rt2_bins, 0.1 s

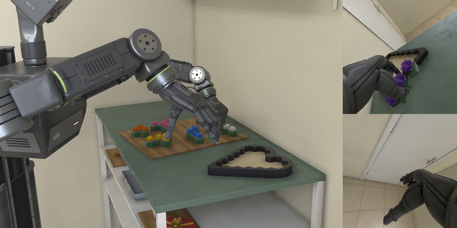R 525 -218 309, 0 0 -100, 100 0 0, 81, tips 13 -10 103, 18 89 104, 3 89 105, -11 90 102, -24 88 86. L 475 419 108, -1 0 -100, -76 64 1, 18, tips 13 -18 104, 12 -60 105, 5 -38 53, -9 -36 47, -18 -35 43. Base. Camera 699 -1039 603, -24 93 -28, 97 24 -4

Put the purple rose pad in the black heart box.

0 128 128 128 128 128 128 0 128 128 128 128 128 128 128 128 128 128 128 128 128 128 128 135 117 126 128 128 119 244 128 128 128 128 128 128 128 128 128 128 128 128 128 128 128 128 128 128
